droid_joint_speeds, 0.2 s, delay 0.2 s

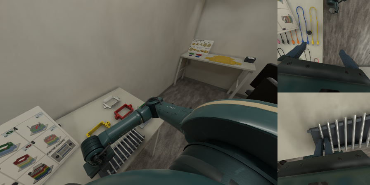R joints 58 18 -93 110 -123 89 81, 305 -3 30, 0 0 -100, 20 -98 0, 7. L joints 91 138 -85 140 -87 94 -88, 131 459 227, 0 0 -100, -100 0 0, 110. Torso joints 440. Base. Head -36 37. Camera 99 -51 582, 64 -47 -61, -59 -81 0

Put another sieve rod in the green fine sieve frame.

[0.08, 0.01, 0.14, 0.11, 0.16, 0.14, 0.10, 1.00, 0.00, 0.00, 0.00, 0.00, 0.00, 0.00, 0.00, 0.00, 0.000, 0.000, 0.000, 0.00, 0.00, 0.00]
